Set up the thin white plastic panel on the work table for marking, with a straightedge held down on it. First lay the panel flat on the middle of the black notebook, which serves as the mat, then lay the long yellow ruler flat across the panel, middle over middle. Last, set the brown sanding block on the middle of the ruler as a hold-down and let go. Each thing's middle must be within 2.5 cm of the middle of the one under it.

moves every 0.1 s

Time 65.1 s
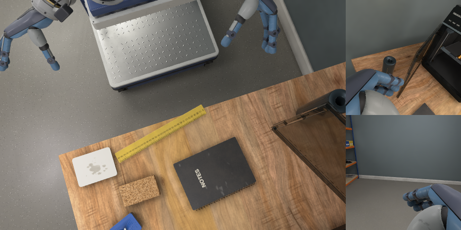C581 R430648299494566425401489498081t513490603i518589604m503589605r489590602e460583408 L537635305482553417406465498081t513510603i518411604m503411605r489410602e502583421

R500499501 L500499501
Rt500499500i500502500
Rt500493497i500508496m500505498r500502499
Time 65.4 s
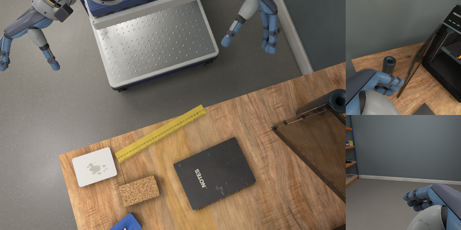C581 R430647299494566425401489498081t512489603i518589604m503590605r489590602e460583408 L537635305482553417406465498081t513510603i518411604m503411605r489410602e502583421

Rt499486493i500514492m500512493r500508496
Rt500482488i500519487m500518488r500515490
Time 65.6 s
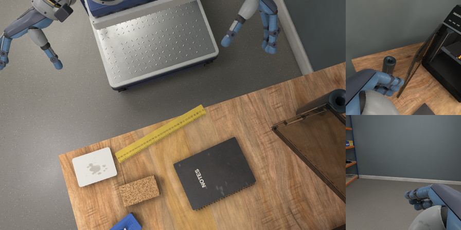C581 R430647299494566425401489498081t512481600i518596601m503597601r489594600e460583408 L537635305482553417407465498081t513510603i518411604m503411605r489410602e502583421

Rt500485488m500513490r500516489
Rt500491492i500511491m500511492
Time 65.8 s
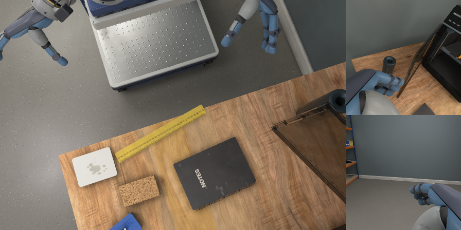C581 R430647299494566425401489498081t513471592i518607593m503606594r489605593e460583408 L537635305482553417407465498081t513510603i518411604m503411605r489410602e502583421

Rt500496495i500505495r500508493
Rt500499498i500502498
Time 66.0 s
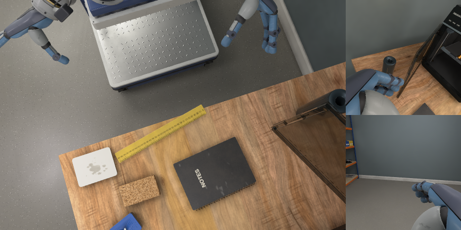C581 R430647299494566425401489498081t512469589i518610590m503610592r489609589e460583408 L537635305482553417407465498081t513510603i518411604m503411605r489410602e502583421

Rt501500500i500498501m500499501r500501500
R500501494499497503500t500507507i500490507m500488509r500489509 L506499503
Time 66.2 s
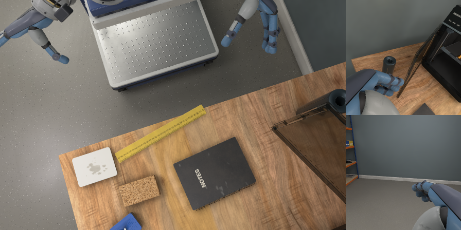C581 R430647299494565424401488497081t513469589i518609591m503610592r489610589e460583408 L538635305482553417406465498081t513510603i518411604m503411605r489410602e502583421

R500502484498492508500t500510509i500494505m500494504r500493506 L516499507
R501505477497489510500t500509506i500494503m500497500r500494504 L522500509
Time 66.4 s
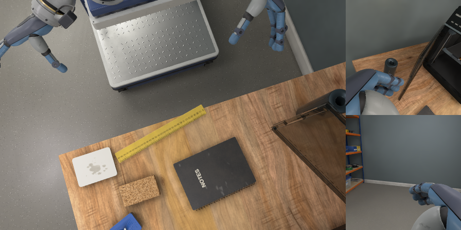C581 R430648294495564423402481490081t513476596i518603595m503603597r489603595e459583404 L542635307482553417407465498081t513510603i518411604m503411605r489410602e503583422

R503506474497487511500t500499499i500495504m500496503r500496503 L524500509
R504508473498486511500t500503502 L522499509
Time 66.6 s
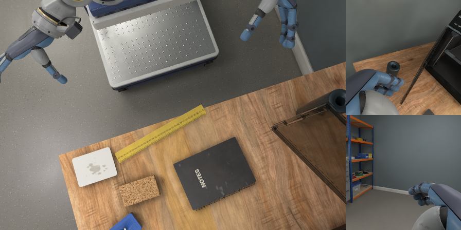C581 R431650288498562422406472481081t513476596i518601597m503602597r489601596e458582397 L547635308482553417407465498081t513510603i518411604m503411605r489410602e504583422

R505509474498485510500t500499499m500496503r500497502 L518499508
R506511474499484510500t500502501i500498501m500497501 L511499505
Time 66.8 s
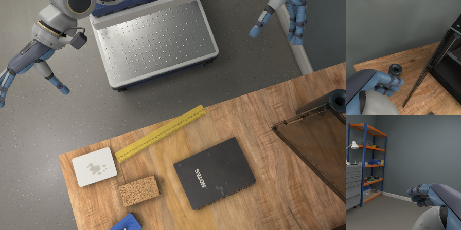C581 R432653282502562421411465470081t513478597i518599599m503599600r489599597e456581390 L551635309482553417407465498081t513510603i518411604m503411605r489410602e506583423

R506512475499484510500t500502501m500499500
R507514476500484509500t500507503i500494502m500497501
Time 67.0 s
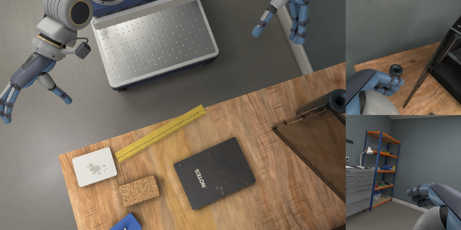C581 R433656276507562422418459460081t513479597i518598599m503599600r489599597e454581382 L551635310482553417407465498081t513510603i518411604m503411605r489410602e506583423

R508516477502483508500t501518506i500488504m500493502 L500499501
R507518478502483507500t500501501i500501500m500501500
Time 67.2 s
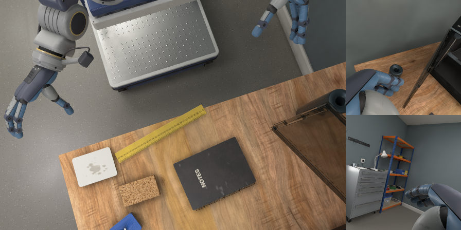C581 R435659272512564424425456451081t513484600i518593601m503596600r489599597e452582375 L551635310482553417406465498081t513510603i518411604m503411605r489410602e506583423

R506519479503483507500t500496499m500502500
R507521480504483507500m500504499
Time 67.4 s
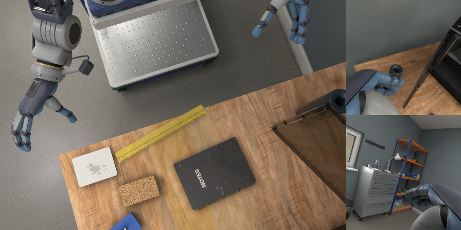C581 R437665266519567429437453438081t513483600i518597600m503598600r489599597e450583367 L551635310482553417406465498081t513510603i518411604m503411605r489410602e506583423

R507522481504484506500
R506524483505484506500
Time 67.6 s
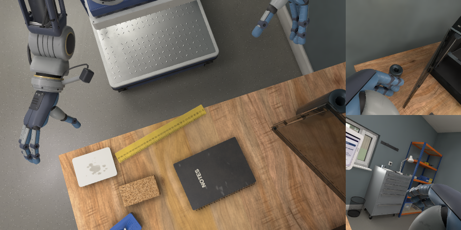C581 R439670262525571434447453430081t513481599i518598599m503598600r489599597e447585360 L551635310482553417406465498081t513510603i518411604m503411605r489410602e506583423

R506525484506484507500
R505526486507484507500
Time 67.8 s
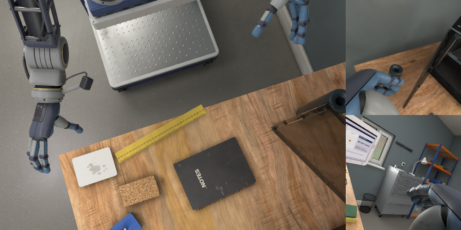C581 R440676258528576441459454421081t513481599i518598599m503599600r489599597e444588354 L551635309482553417406465498081t513510603i518411604m503411605r489410602e506583423

R504527487507485506500
R504528488508485506500
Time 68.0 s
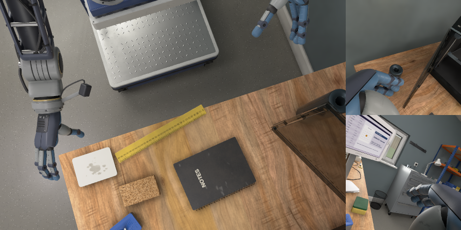C581 R441683255531580449471457414081t513481599i518598599m503599600r489599597e441591348 L551635309482553417406465498081t513510603i518411604m503411605r489410602e506583423

R503530489509485506500
R502530491509486506500
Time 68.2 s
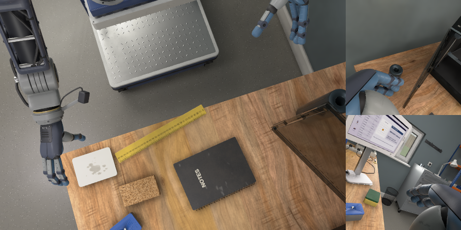C581 R442690253532585459483463409081t513481599i518598599m503599600r489599597e438594343 L551635309482553417406465498081t513510603i518411604m503411605r489410602e506583423

R501531492509486507500
R500531493509486507500
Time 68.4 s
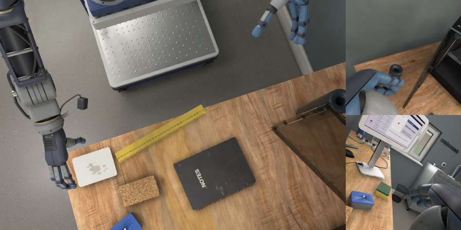C581 R442698251531590469495469405081t513481599i518598599m503599600r489599597e434598338 L551635309482553417406465498081t513510603i518411604m503411605r489410602e506583423

R499532494509487507500
R499533495509487508500
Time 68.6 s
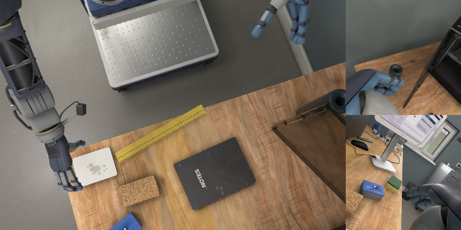C581 R442706250529593478506476403081t513481599i518598599m503599600r489599597e430603334 L551635310482553417406465498081t513510603i518411604m503411605r489410602e506583423

R498533496510487508500
R496531497510488508500
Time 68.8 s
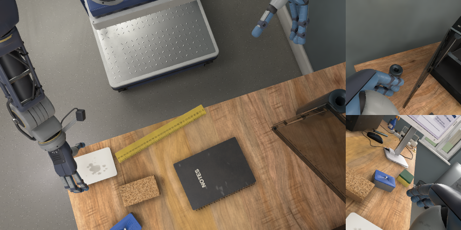C581 R441711250526596486515482403081t513481599i518598599m503599600r489599597e427607329 L551635310482553417406465498081t513510603i518411604m503411605r489410602e506583423

R495529497508489508500
R497525498507491506500
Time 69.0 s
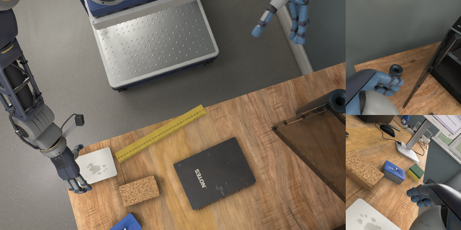C581 R440720249520598496526491404081t513481599i518598599m503599600r489599597e424612326 L551635310482553417406465498081t513510603i518411604m503411605r489410602e506583423

R497519500505493505500
R498511501503495504500
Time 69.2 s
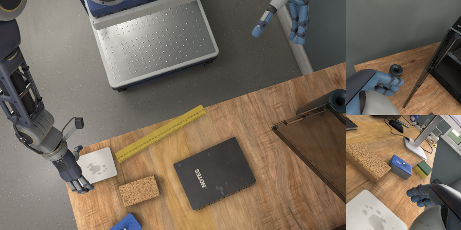C581 R439724249517599501530496405081t513481599i518598599m503599600r489599597e425615323 L551635310482553417406465498081t513510603i518411604m503411605r489410602e506583423

hold
hold
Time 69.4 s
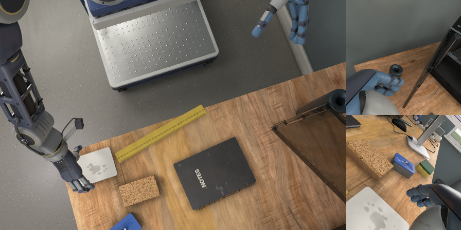C581 R439724249516599502531497405081t513481599i518598599m503599600r489599597e425616322 L551635310482553417406465498081t513510603i518411604m503411605r489410602e506583423

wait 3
R501498501 L500499502
hold
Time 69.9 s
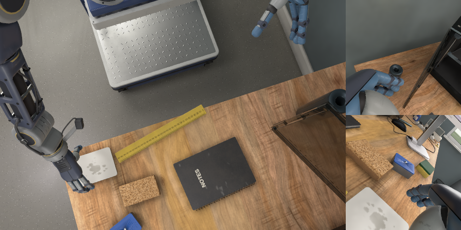C581 R439724249516599502531497405081t513481599i518598599m503599600r489599597e426616322 L551635310482553417406465498081t513510603i518411604m503411605r489410602e506583423

L500499502
hold
hold
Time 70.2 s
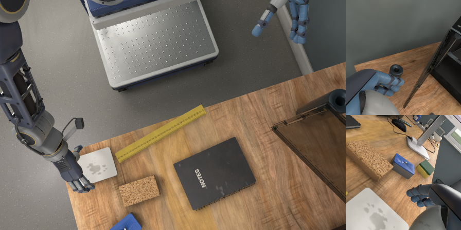C581 R439724249516599502531497405081t513481599i518598599m503599600r489599597e426616322 L551635310482553417406465498081t513510603i518411604m503411605r489410602e506583423

R503505502
R507512502
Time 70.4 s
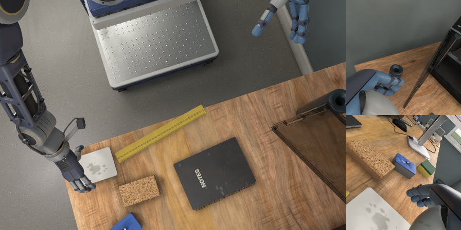C581 R440726249516599502531497405081t513481599i518598599m503599600r489599597e425616322 L551635310482553417406465498081t513510603i518411604m503411605r489410602e506583423

R506518502
R504521502
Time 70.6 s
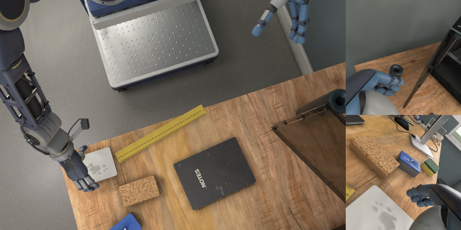C581 R441730250516599502531497405081t513481599i518598599m503599600r489599597e424619320 L551635310482553417406465498081t513510603i518411604m503411605r489410602e506583423

R503519501e491515493
R501516501500501500500e493513494
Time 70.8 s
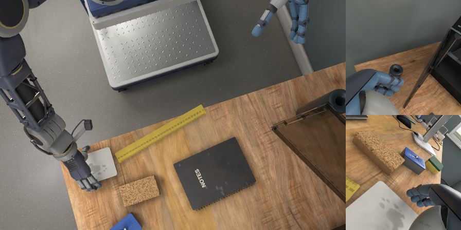C581 R442734250516599502531497405081t513481599i518598599m503599600r489599597e422622318 L551635310482553417406465498081t513510603i518411604m503411605r489410602e506583423

R500512501e498510494
R500508500
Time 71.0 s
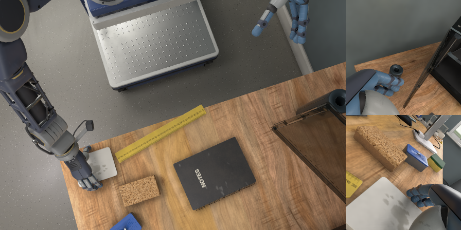C581 R442737250516599502531497405081t513481599i518598599m503599600r489599597e422624317 L551635310482553417406465498081t513510603i518411604m503411605r489410602e506583423

hold
Rt499501500
L500499501
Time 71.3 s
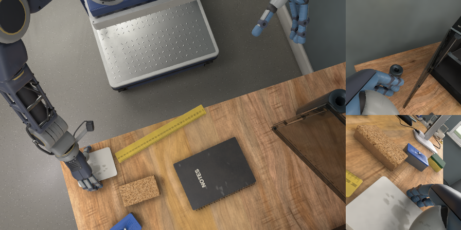C581 R442738249516599502531497405081t513480598i518598599m503599600r489599597e422625317 L551635310482553417406465498081t513510603i518411604m503411605r489410602e506583423

hold
Rt499505503i500493504m500495504r500494504
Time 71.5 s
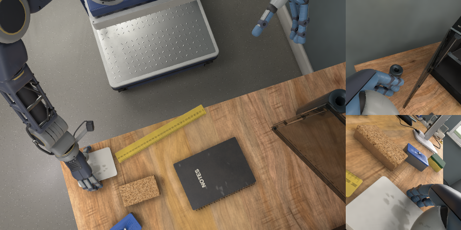C581 R442738249516599502531497405081t513480598i518598599m504599600r489599597e422625317 L551635310482553417406465498081t513510603i518411604m503411605r489410602e506583423

R500497501t499512506i500488506m500489506r500488505
R500495502i500493504m500488505
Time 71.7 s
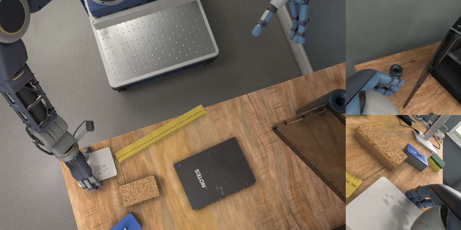C581 R442737249516599501531497405081t513483600i518593602m504597602r489594600e422625317 L551635310482553417406465498081t513510603i518411604m503411605r489410602e506583423

R500496502t500508504i500493503m500493503r500495502
Rt501502501i500499500m500494501r500498501
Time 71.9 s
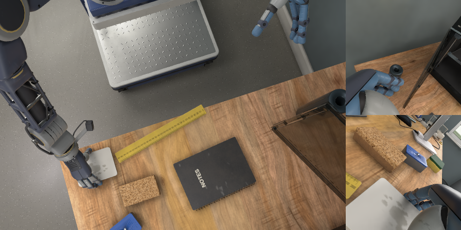C581 R442736249516599502531497405081t512488603i518591604m504590605r489589601e422624317 L551635310482553417406465498081t513510603i518411604m503411605r489410602e506583423

Rt500508502i500494502m499500500r500497501
Rt500517504i500491503m500498500
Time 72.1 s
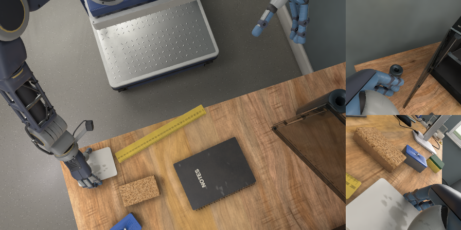C581 R442736249516599501531496405081t513487602i518589604m503589605r489588602e422624317 L551635310482553417406465498081t513510603i518411604m503411605r489410602e506583423

Rt500524504i500488503m500497500r500497501
Rm500495501
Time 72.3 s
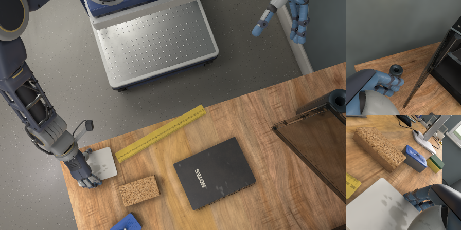C581 R442736250516599502531497405081t513490603i518589604m503589605r489589602e422624317 L551635310482553417406465498081t513510603i518411604m503411605r489410602e506583423

Rt500523504i499487503m500494501r500496501
Rt499518503i499489503m500495501r500497501
R500498501t499517503r501496501
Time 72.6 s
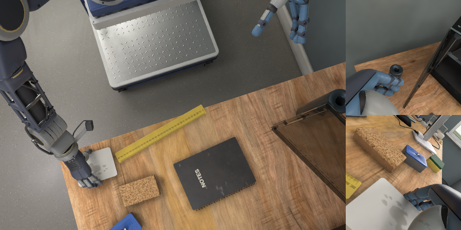C581 R442736249516599502531497405081t513490603i518589604m503589605r489589602e422624317 L551635310482553417406465498081t513510603i518411604m503411605r489410602e506583423

R500494501t499520504i500487504m500494501
R500489501t499521504i500486504
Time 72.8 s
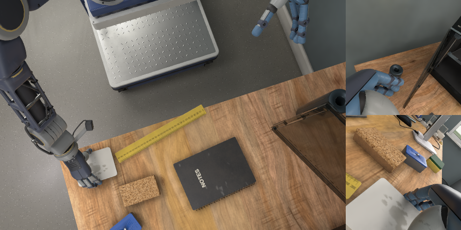C581 R442735250516599502531497405081t513490603i518590604m503589605r490589602e422623318 L551635310482553417406465498081t513510603i518411604m503411605r489410602e506583423

R501483501
R502478501i500488503m500495501
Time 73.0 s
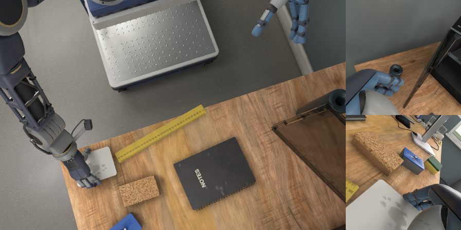C581 R442732250516599502531497405081t512489603i518588604m503588605r490589602e422621319 L551635310482553417406465498081t513510603i518411604m503411605r489410602e506583423

R506474500t500523504r500497501
R512472500500499500500
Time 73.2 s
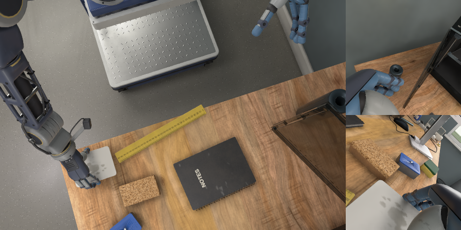C581 R443726249516599502531497405081t512489603i518588605m503588605r490588602e424617321 L551635310482553417406465498081t513510603i518411604m503411605r489410602e506583423

R521473500i499489503
R530476500500499500500
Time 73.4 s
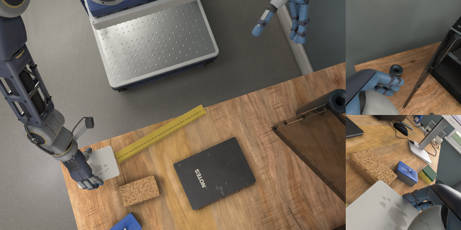C581 R447721249516599502531497405081t512489603i518588605m503588605r490588602e428613323 L551635310482553417406465498081t513510603i518411604m503411605r489410602e506583423

R541484499500498500500
R548491499
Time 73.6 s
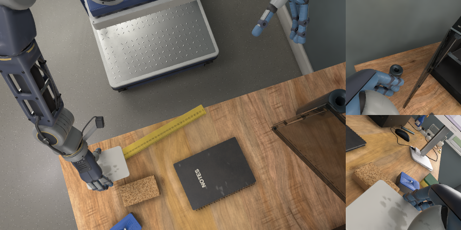C581 R456717249516599502533497406081t512489603i518588605m503588605r490589602e433610324 L551635310482553417406465498081t513510603i518411604m503411605r489410602e506583423

R552496499500499500500
R554498499500498500500
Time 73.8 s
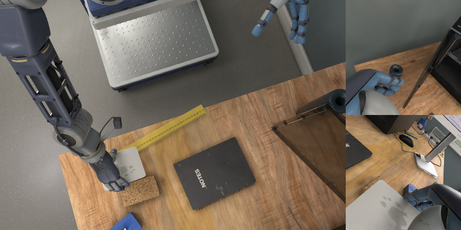C581 R465716248516599502533497406081t512489603i518588604m503588605r490589602e438610323 L551635310482553417406465498081t513510603i518411604m503411605r489410602e506583423

R555499499500498500500
R555499499500498500500
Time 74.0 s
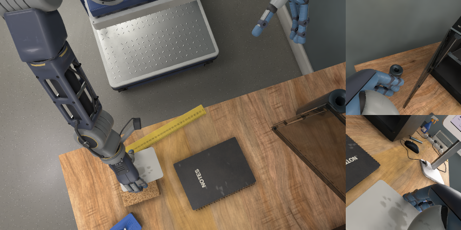C581 R480716247516599503535497406081t512489603i518588604m503588605r490589602e444611321 L551635310482553417406465498081t513510603i518411604m503411605r489410602e506583423

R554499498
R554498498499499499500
